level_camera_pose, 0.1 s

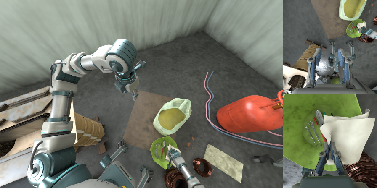R 260 1084 -96, 0 100 0, 91 0 -42, 4. L -53 397 206, 0 100 1, 75 0 -66, 48. Base. Camera 1226, 0 89 46, 100 0 0
R565771226500600500591500458004 L487599301500600501575500434048 B500500500

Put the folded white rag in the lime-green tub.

R559777229500600500591500459006 L487599302500600500575500434048
